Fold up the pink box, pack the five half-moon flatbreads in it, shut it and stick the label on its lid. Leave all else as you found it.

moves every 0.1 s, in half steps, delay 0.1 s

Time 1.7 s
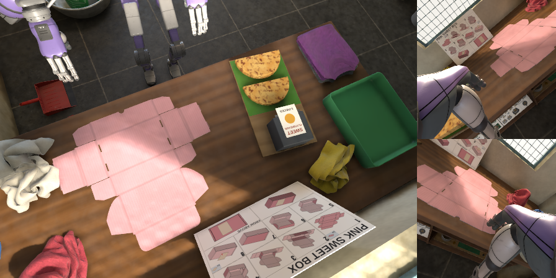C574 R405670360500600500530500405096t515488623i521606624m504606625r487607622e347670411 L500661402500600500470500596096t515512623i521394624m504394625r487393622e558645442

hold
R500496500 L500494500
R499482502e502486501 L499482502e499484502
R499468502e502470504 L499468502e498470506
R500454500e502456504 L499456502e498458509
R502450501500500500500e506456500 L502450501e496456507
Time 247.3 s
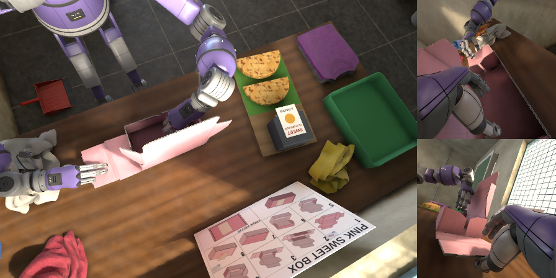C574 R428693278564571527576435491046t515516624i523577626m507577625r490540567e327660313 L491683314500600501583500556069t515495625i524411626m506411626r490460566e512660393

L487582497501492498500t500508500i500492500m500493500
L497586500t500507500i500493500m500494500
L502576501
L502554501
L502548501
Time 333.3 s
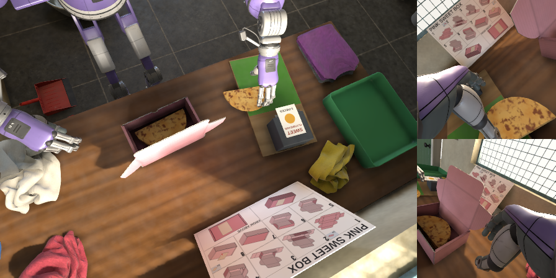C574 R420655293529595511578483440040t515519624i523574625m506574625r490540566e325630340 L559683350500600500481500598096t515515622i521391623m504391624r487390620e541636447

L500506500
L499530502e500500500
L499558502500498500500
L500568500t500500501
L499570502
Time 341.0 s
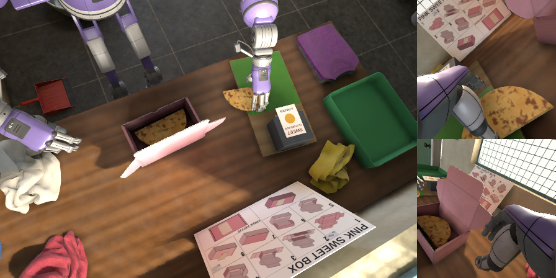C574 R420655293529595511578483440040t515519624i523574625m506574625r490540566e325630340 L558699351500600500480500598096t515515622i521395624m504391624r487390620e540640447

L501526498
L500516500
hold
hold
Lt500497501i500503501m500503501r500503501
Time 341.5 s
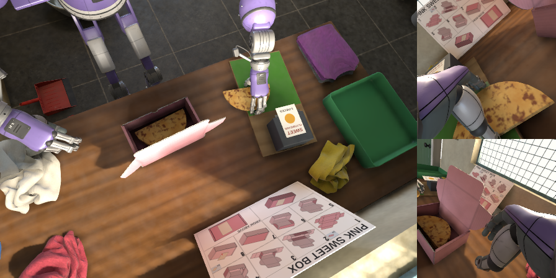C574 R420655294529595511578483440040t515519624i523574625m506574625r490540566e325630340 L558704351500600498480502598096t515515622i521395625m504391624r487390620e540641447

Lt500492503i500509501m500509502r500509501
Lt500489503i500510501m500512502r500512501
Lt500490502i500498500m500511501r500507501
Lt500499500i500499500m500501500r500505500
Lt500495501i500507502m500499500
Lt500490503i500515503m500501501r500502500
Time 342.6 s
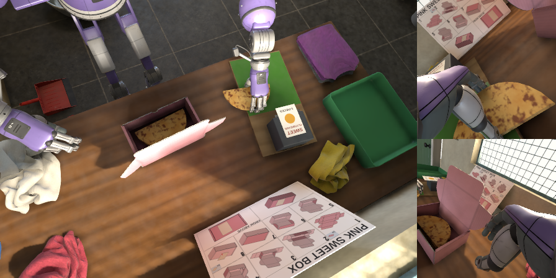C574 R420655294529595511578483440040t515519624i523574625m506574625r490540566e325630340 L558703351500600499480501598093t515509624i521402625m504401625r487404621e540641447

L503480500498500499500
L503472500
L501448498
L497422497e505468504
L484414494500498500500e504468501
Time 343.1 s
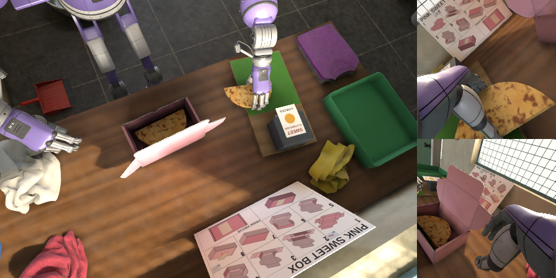C574 R421655293529595511578483440040t515519624i523574625m506574625r490540566e325630340 L559694351501600498480502598093t515510624i521403625m504402625r487405622e541637448

L469420487502496501500
L447444476502494501500
L431466467500494500500
L421484464500492500500
L416494462502492501500
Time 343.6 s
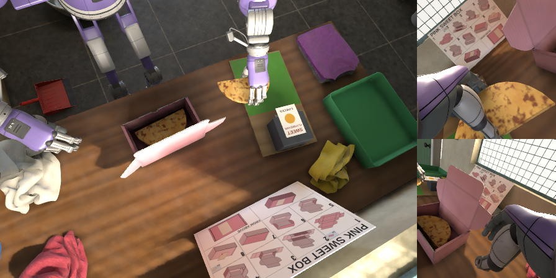C574 R420655293529595511578483440040t515519624i523574625m506574625r490540566e325630340 L546678345501600498476502597093t515510624i521403625m504402625r487405622e541635443

L418498464502492501500t501480504r500501500
L421500464500492500500e496504449
L421500464500492500500
L419500462500492500500
L421500464502492501500
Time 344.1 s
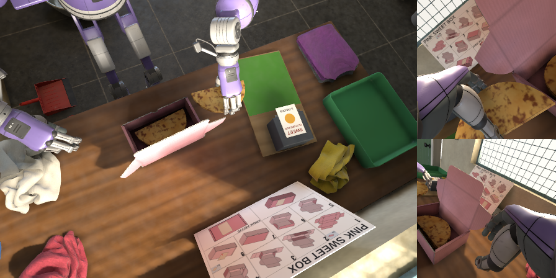C574 R420655293529595511578483440040t515519624i523574625m506574625r490540566e325630340 L524678335500600499468501595092t515509624i521402625m504401625r487404622e540637428

L418500461502492501500
L420500461500492500500e476504424
L420500461500492500500e473504427
L421498464500492500500e466502423
L419500465501492498500
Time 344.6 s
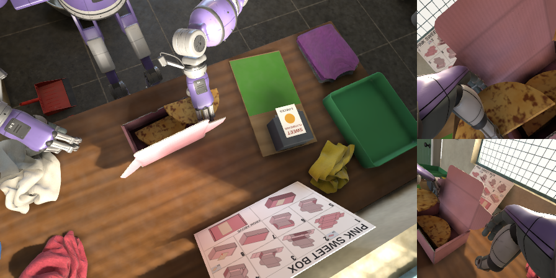C574 R420655294529595511578483440040t515519624i523574625m506574625r490540566e325630340 L501678324500600499460500592092t515509624i521402625m504401625r487404622e533639408

L419500465500492500500
L422502462500492500500t501482503i499515501r501501500
L432520463500494500500
L448534469500494500500
L470526482e475506474
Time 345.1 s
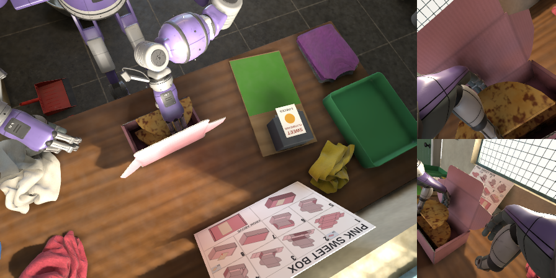C574 R420655293529595511578483440040t515519624i523574625m506574625r490540566e325630340 L481681314500600500453500589093t515509624i521403625m504401625r488404622e520643391

hold
L500498500
hold
hold
L500500500
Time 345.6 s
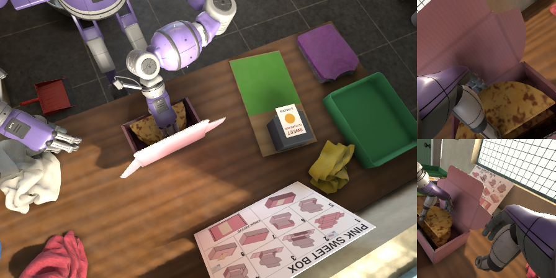C574 R420655293529595511578483440040t515519624i523574625m506574625r490540566e325630340 L479683313500600500453500588093t515509624i521403625m504401625r488404622e519642390

L501522498
L503558497
L503574497
L501558498
L500532500t500491502i500507501m500501500
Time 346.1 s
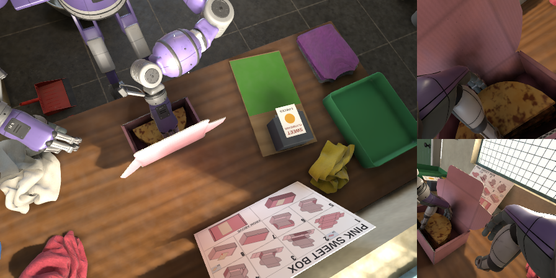C574 R420655293529595511578483440040t515519624i523574625m506574625r490540566e325630340 L479696312500600500453500588092t515509624i521403625m504401625r488404622e518649391

L499512502t500501500i500501500m500501500r500501500
Li500499500m500499500r500499500
L500502500t500501500i500498500m500498500r500498500
Lt500501500i500497500m500497500r500497500
Li500497500m500496500r500496500
L500478503t500502499
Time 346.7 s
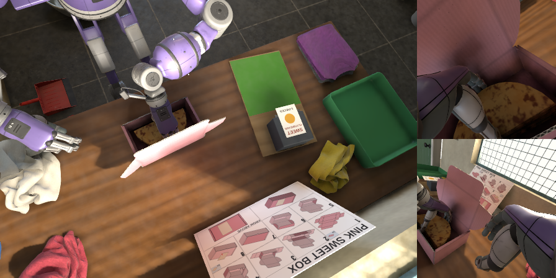C574 R420655294529595511578483440040t515519624i523574625m506574625r490540566e325630340 L479697312500600500453500588096t515513623i521399625m504399625r488401622e518650391

L498438506t500501500e508464494
L501408514t500499500i500498500m500498500r500495500
L509404526499500504500t500497501
L530420539498502509500
L561446552494506513500
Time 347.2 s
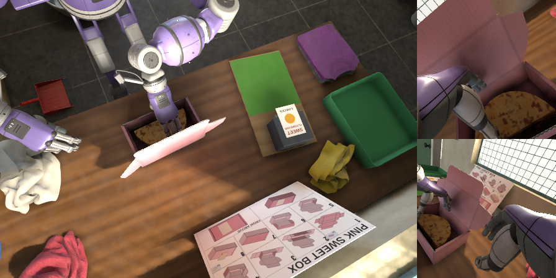C574 R420655293529595511578483440040t515519624i523574625m506574625r490540566e325630340 L482677318497600499453500588096t515512623i521396625m504396625r488396622e524640395

L578468559493508518500e569490607
L587476564492506519500e565490621
L588478563490506521500i500499500m500499500r500499500
L590482558490506523500
L595482552491506526500t500501500r500499500
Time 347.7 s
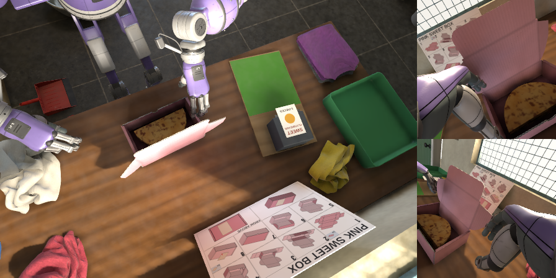C574 R420655293529595511578483440040t515519624i523574625m506574625r490540566e325630340 L504669334479597490459500591096t515511624i521396625m504395625r488395622e539639426

L598484545488504529500
L598486536485500532500i500498499m500499500r500499500
L599488529486500535500
L600490525486500535500
L603488525484498534500e497494537
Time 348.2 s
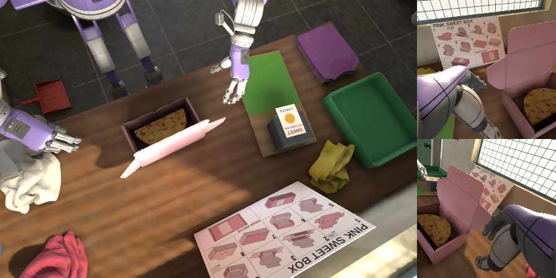C574 R420655294529595511578483440040t515519624i523574625m506574625r490540566e325630340 L529665343451584479461499592096t515511623i521398625m504394625r488393622e541637450

L580488521488498526500
L536492510
L504500501
L498500499500500500500
hold
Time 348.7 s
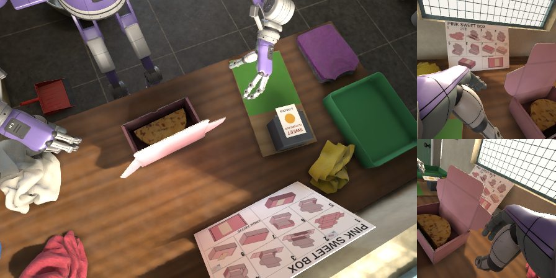C574 R420655293529595511578483440040t515519624i523574625m506574625r490540566e325630340 L540663346441577475460500592096t515512623i521398626m504394625r488393622e540637452

hold
hold
Li501496499m501500500r500507501
Lt500501500i502496499r500539496
Lm502500500r502563470
Li502498499r502555449
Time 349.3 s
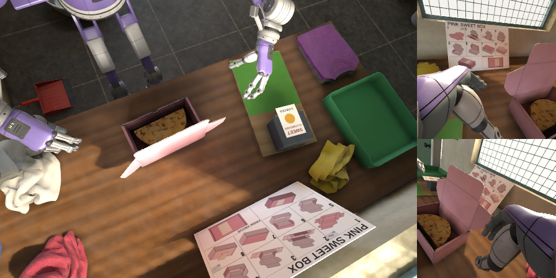C574 R420655294529595511578483440040t515519624i523574625m506574625r490540566e325630340 L540663346441577474460500592096t515512623i522395625m505394625r487418622e540637452

Lr503527453
Lr501505472
Lr500500491
Lr500500496
Lr500500498
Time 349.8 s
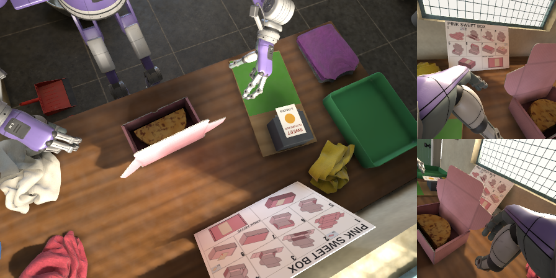C574 R420655294529595511578483440040t515519624i523574625m506574625r490540566e325630340 L540663346441577474460500592096t515512623i523398626m506394625r490460567e540637452

hold
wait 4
R515482486514504499500 L499500483498498506500t500491501i500502500m500505500
R529462472528508498500 L499498467494498513500t500485501i500507500m500511500
R537452466534510497500 L503498460493496515500t500485501i500508499m500513500
R537452466534512497500 L504498461493496515500t500487500m500512500
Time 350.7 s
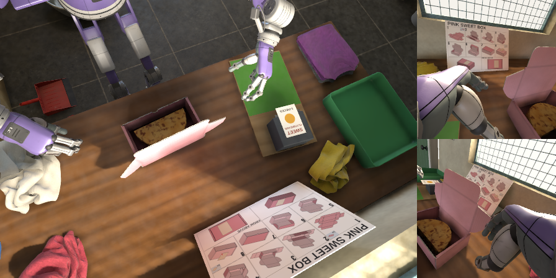C574 R424650290531592522575491435040t515519624i523574625m506574625r490540566e334630333 L539663341437572472459500591083t515501624i523404627m506401625r490460566e541639448

R537454469531512498500 L502498464493496515500t500487500i501507499m501512500
R542454470530514496500 L500498466491496516500t500486500i501511500m501512500
R556460469529518494500 L502498464491496516500t500487500i500513500m500512500
R571466469525520490500 L502496464493496515500t500491500i500512500m500512500
R583478471516524487500 L502496464493496515500t500498500i500510500m500505500
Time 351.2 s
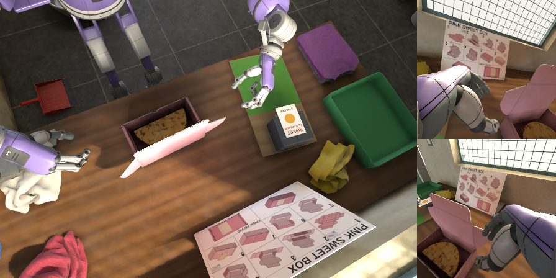C574 R438637282539581544566508425040t515519624i523574625m506574625r490540566e352627323 L539661331428560465456500590047t515482624i524419625m506420625r490460566e540644439

R592486473510526488500e557490483 L502498464493496515500t500499500i500505500m500505500
R593490474509528487500 L502500464493496515500t500502500i499500500m500501500
R588490478507526485500 L502500467492494512500t500492499i499503500m500505499r500500499
R554496486505516491500 L501500480495496509500t500499500i500502500m500502500r500499500
R518500494500506497500 Lt500494499i500503499m500503499r500500499
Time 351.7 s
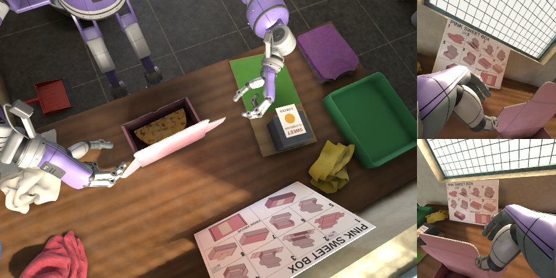C574 R462633275558570541549511413040t515519624i523574625m506574625r490540566e367626319 L540660321423548458453500588036t515478624i523427625m506428625r490460566e538647432

R500500500 Lt500502501i501500500m500499501r500500501
Lt500502500
R502504501 Lm500499501
R516520509
R528536519
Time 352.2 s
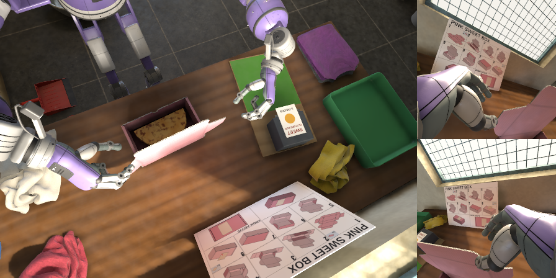C574 R463634275559570540548510413040t515519624i523574625m506574625r490540566e367627319 L540660321422547458452500588036t515479624i524427625m506427626r490460566e538648432

R534544524
R533542523
R521526515
hold
R502500501
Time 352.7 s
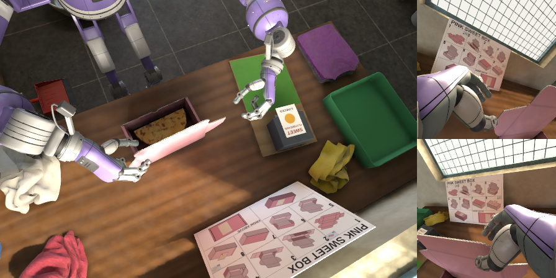C574 R470643280559570540548510413040t515519624i523574625m506574625r490540566e368631319 L540660321422547458452500588037t515479624i524427625m506427626r490460567e538648432

Rt500502500i500498500m500498500
Rt500504500i500496500m500495500
Rt500504500i500496500
Rt500504500i500496500m500495500
Rt500503500i500496500m500495500
Rt500503500i500496500m500495500
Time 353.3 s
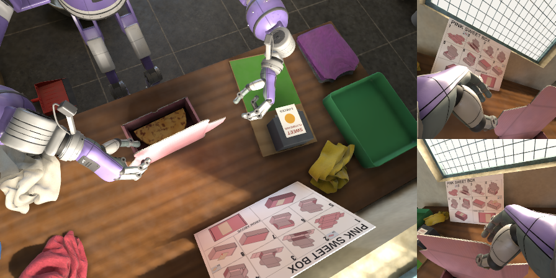C574 R470643280559570540548510413030t515524624i523570625m506568625r490540566e368631319 L540660321422547458452500588037t515479624i524427625m506427626r490460567e538648432

Rt500503500i500496500m500495500
Rt500503500i500496500m500495500
Rt500503500i500496500m500495500
Rt500504500i500496500m500495500
Rt500504500i500496500m500495500
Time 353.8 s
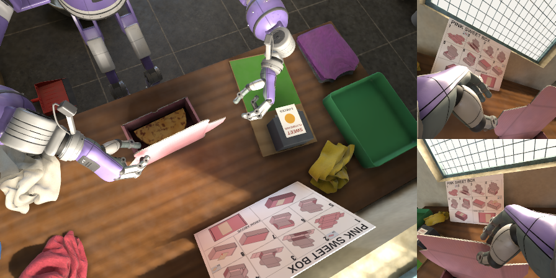C574 R470643280559570540548510413019t515528624i523563625m506560625r490540566e368631319 L540660321422547458452500588037t515479624i524427625m506427626r490460567e538648432

Rt500504500i500496500m500495500
Rt500504500i500495500m500495500
Rt500504500i500495500m500495500
Rt500504500i500495500m500495500
Rt499504500i500495500
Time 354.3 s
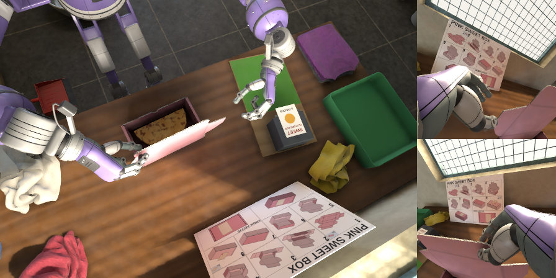C574 R470643280559570540548510413006t516534624i523557625m506553625r490540566e368631319 L540660321422547458452500588037t515479624i524427625m506427626r490460567e538648432

Rt499504500i500495500
Rt500501500i500499500
Rt502514495i499494497m499492496r500500499
Rt503527487i497488493m498486491r500500497
R500500500498502499500t505536481i496484492m498481488
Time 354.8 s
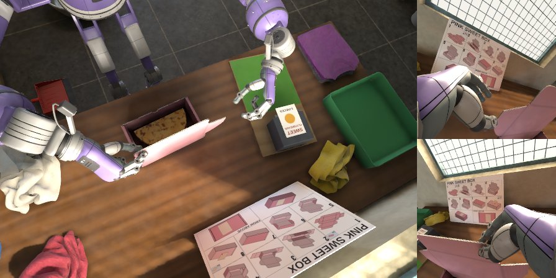C574 R470643280559570540548510413000t515537624i523551625m506551626r490540565e368631319 L540660321422547458452500588037t515479624i524427625m506427626r490460567e538648432

R497500500488502492500t504534481r500500497
R497502500475500486500r500500497
R496504502469500484500e461516509
R497506503467500483500i493485492r500500497
R497508503467500483500
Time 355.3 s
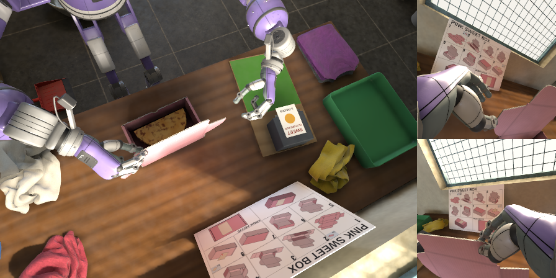C574 R470643280566570526547488412000t517539623i526551625m506549625r490540561e360634321 L540660321422547458452500588037t515479624i524427625m506427626r490460567e538648432

R497512503469500484500i493483491r500501497
R499516502469500484500
R499522502469500484500t501532483i493480489r500501498
R500528500469500484500t500530484i496478489r500501498
R500532500471500485500 L500500497
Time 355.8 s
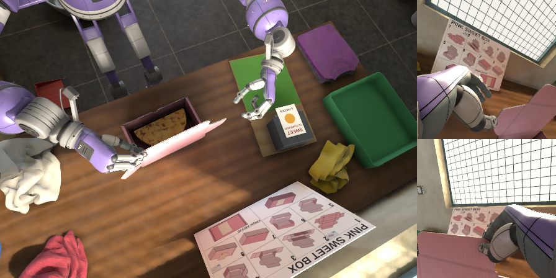C574 R470644280577563505542455421000t520542622i522555626m506549625r490541557e354643324 L540660321422547458452500588037t515479624i524427625m506427626r490460567e538648432

R502536501471500485500t497527486i495475487r500501499
R503542500471500485500t499529484i495478490r500501500
R504546498471500485500
R507552495471500485500
R508556494471502485500
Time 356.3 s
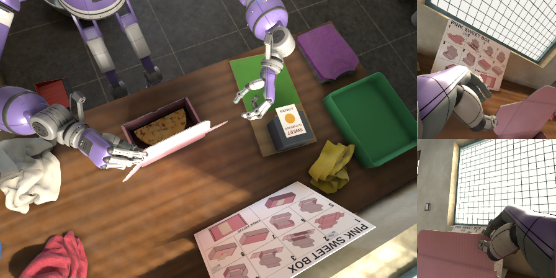C574 R470646280587548489533428439000t522546621i524559627m506550625r490543556e354658330 L539660321422547458452500588037t515479624i524427625m506427626r490460567e538648431

R508556494471502485500
R507556495471502485500
R508554494472502487500
R509550492472502487500
R508546494476500488500i495477490m498477486
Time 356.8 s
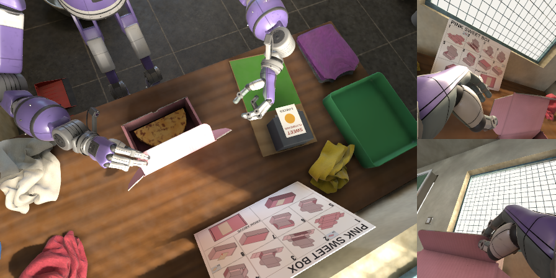C574 R471654279593529477519409464000t522546621i524558627m506554627r490543556e362675338 L540660321422547458452500588037t515479624i524427625m506427626r490460567e538648432

R504524498498500499500
R503500500519500511500
R502486504530500518500t500528484i495479491
R500484506534500519500
R500482506534500519500
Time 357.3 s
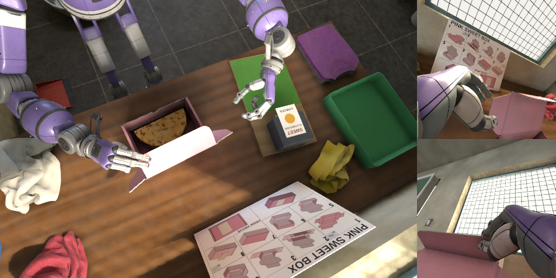C574 R471654279592533479522412459000t522545622i527556626m507554627r490543556e358671335 L540660321422547458452500588037t515479624i524427625m506427626r490460567e538648432

R502484504534500519500
R503484503534500519500
R503484503530500518500t498523488i492485493m498484491
R502492501519500511500t499508497i497496499m499494498
R500498500508500507500t500499500i500501500m500501500
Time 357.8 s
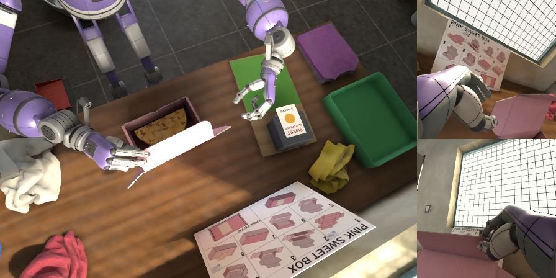C574 R470649280586550490534430437000t522543622i528555626m506553627r490543556e354656328 L540660321422547458452500588037t515479624i524427625m506427626r490460567e538648432

Ri502501500m501501500
Rt500498500i501501499m501501499
Rt500498499i501502499m500502499
Rt498494500i500507499m500506499r500499501
Rt495485501i499511499m499512499r500499505
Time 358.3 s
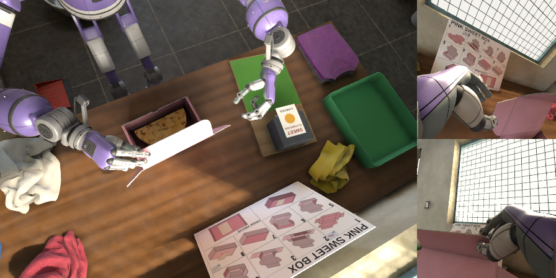C574 R470650280585552491535432435002t523540622i529558626m507556626r490543556e353655328 L540660321422547458452500588037t515479624i524427625m506427626r490460567e538648432

R500500500t494481502i496514500m500515499r500497506
Rt495485502r500498506
Rt497493501i497505500m500506500r500499505
Rt498498500i498501500r500500504
hold
